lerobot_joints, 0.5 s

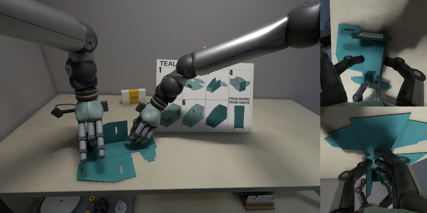R joints 91 15 -118 83 -29 16 -17, 557 94 32, -2 58 -82, -100 -4 0, 3, tips 0 -11 145, 23 10 147, 0 10 147, -23 10 147. L joints 98 30 -116 82 -75 18 -37, 550 220 50, -18 0 -98, 98 3 -18, 37, tips 0 28 129, 23 -102 130, 0 -26 130, -23 -103 129. Torso joints 708. Base. Camera 149 141 409, 81 -28 -52, -30 -95 6
{"right_j1.pos": 91.1, "right_j2.pos": 14.8, "right_j3.pos": -118.0, "right_j4.pos": 83.2, "right_j5.pos": -28.9, "right_j6.pos": 16.4, "right_j7.pos": -17.2, "right_grip.pos": 2, "right_thumb_x.pos": 0.0, "right_thumb_y.pos": -11.2, "right_thumb_z.pos": 145.1, "right_index_x.pos": 23.0, "right_index_y.pos": 10.0, "right_index_z.pos": 146.6, "right_middle_x.pos": 0.0, "right_middle_y.pos": 9.6, "right_middle_z.pos": 146.6, "right_ring_x.pos": -23.0, "right_ring_y.pos": 9.6, "right_ring_z.pos": 146.6, "left_j1.pos": 97.8, "left_j2.pos": 29.6, "left_j3.pos": -116.5, "left_j4.pos": 81.6, "left_j5.pos": -74.8, "left_j6.pos": 18.0, "left_j7.pos": -37.4, "left_grip.pos": 29, "left_thumb_x.pos": 0.0, "left_thumb_y.pos": 28.3, "left_thumb_z.pos": 129.1, "left_index_x.pos": 23.0, "left_index_y.pos": -101.8, "left_index_z.pos": 129.9, "left_middle_x.pos": 0.0, "left_middle_y.pos": -26.1, "left_middle_z.pos": 130.4, "left_ring_x.pos": -23.0, "left_ring_y.pos": -102.6, "left_ring_z.pos": 128.9, "t1.pos": 708.3, "forward.pos": 0.0, "left.pos": 0.0, "turn_left.pos": 0.0}

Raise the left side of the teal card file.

{"right_j1.pos": 90.1, "right_j2.pos": 14.6, "right_j3.pos": -118.3, "right_j4.pos": 82.6, "right_j5.pos": -28.3, "right_j6.pos": 16.0, "right_j7.pos": -17.8, "right_grip.pos": 2, "right_thumb_x.pos": 0.0, "right_thumb_y.pos": -11.1, "right_thumb_z.pos": 145.1, "right_index_x.pos": 23.0, "right_index_y.pos": 16.1, "right_index_z.pos": 150.2, "right_middle_x.pos": 0.0, "right_middle_y.pos": 9.2, "right_middle_z.pos": 146.5, "right_ring_x.pos": -23.0, "right_ring_y.pos": 9.2, "right_ring_z.pos": 146.5, "left_j1.pos": 97.6, "left_j2.pos": 28.7, "left_j3.pos": -116.7, "left_j4.pos": 79.7, "left_j5.pos": -74.8, "left_j6.pos": 18.6, "left_j7.pos": -38.4, "left_grip.pos": 28, "left_thumb_x.pos": 0.0, "left_thumb_y.pos": 26.3, "left_thumb_z.pos": 129.1, "left_index_x.pos": 23.0, "left_index_y.pos": -103.9, "left_index_z.pos": 127.9, "left_middle_x.pos": 0.0, "left_middle_y.pos": -26.7, "left_middle_z.pos": 130.3, "left_ring_x.pos": -23.0, "left_ring_y.pos": -102.3, "left_ring_z.pos": 128.8, "t1.pos": 707.7, "forward.pos": 0.0, "left.pos": -0.2, "turn_left.pos": 0.0}
